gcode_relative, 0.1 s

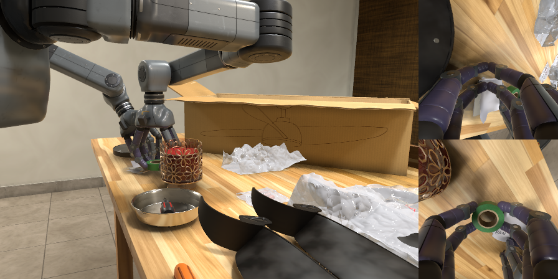R 495 -121 37, -1 -1 -100, -14 99 -1, 35, tips 23 -27 175, 22 27 175, -22 31 175, -22 -32 175. L 590 -54 27, -4 -60 -80, -14 -79 60, 0, tips 22 6 176, 22 -7 176, -22 -8 175, -22 5 175. Camera -379 -660 296, 91 38 -18, 39 -92 0

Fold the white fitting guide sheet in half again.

T1 G91 G1 X1.2 Y-3.2 Z1.8 A0.0 B0.0 C-1.8 S19.5
T2 G91 G1 X0.0 Y0.0 Z0.0 A0.0 B0.0 C0.0 S0.2
